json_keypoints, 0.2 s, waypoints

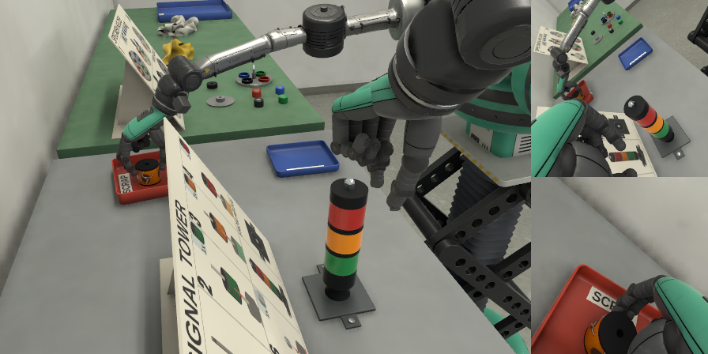R 749 -89 38, 0 0 -100, 99 11 0, 43, tips 15 17 124, 24 76 125, 7 75 125, -10 43 56, -22 42 51. L 443 421 283, 0 -1 -100, -8 100 -1, 12, tips 15 -28 124, 15 -66 126, 6 -44 74, -10 -40 66, -21 -39 59. Base. Camera 614 761 518, -12 -84 -53, -99 15 -1
{"right": {"points": [749.5, -88.9, 157.9, 717.9, -92.4, 38.0, 780.5, -85.6, 37.9], "thumb": [15.4, 17.4, 123.8], "index": [23.7, 75.6, 125.1], "middle": [6.8, 75.1, 124.8], "ring": [-9.9, 42.9, 55.9], "little": [-22.0, 42.0, 51.1]}, "left": {"points": [442.6, 422.1, 402.6, 441.6, 437.3, 282.5, 444.3, 405.6, 282.7], "thumb": [15.3, -27.9, 124.4], "index": [15.5, -65.6, 125.6], "middle": [5.8, -43.9, 73.8], "ring": [-10.1, -40.3, 65.9], "little": [-21.2, -39.0, 59.2]}, "base": [0.0, 0.0, 0.000]}

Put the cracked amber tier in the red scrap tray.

{"right": {"points": [750.7, -88.7, 151.9, 726.0, -92.6, 32.1, 773.6, -86.7, 31.7], "thumb": [16.4, 32.3, 121.1], "index": [22.8, 69.2, 124.2], "middle": [6.1, 67.7, 123.1], "ring": [-10.0, 43.1, 55.7], "little": [-21.6, 42.0, 51.2]}, "left": {"points": [444.8, 428.0, 403.1, 443.7, 443.7, 283.0, 448.7, 411.8, 283.2], "thumb": [16.2, -28.3, 124.3], "index": [15.4, -64.7, 125.1], "middle": [6.2, -44.1, 73.4], "ring": [-10.2, -40.5, 64.9], "little": [-21.3, -39.3, 59.1]}, "base": [0.5, 0.1, 0.000]}
